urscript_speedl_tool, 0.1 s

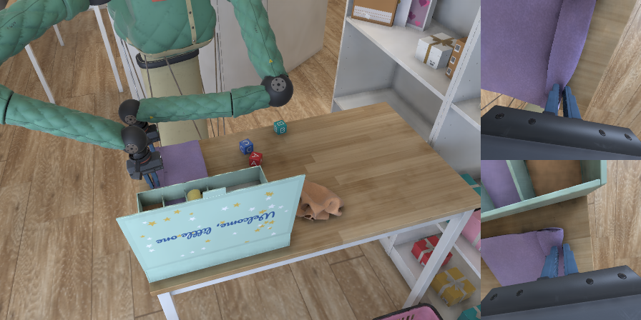R -341 946 901, 12 99 4, -96 12 -27, 11. L -375 946 1048, 12 99 3, -95 12 -27, 10. Base. Camera 962, -3 68 73, 100 4 0

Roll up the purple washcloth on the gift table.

speedl(in_tool([0.003, -0.010, 0.000, 0.00, 0.00, 0.00]), a=5) # right
rq_move(239) # right
speedl(in_tool([0.004, -0.017, 0.005, 0.00, 0.00, 0.00]), a=5) # left
rq_move(239) # left
set_base([0.000, 0.000, 0.00])
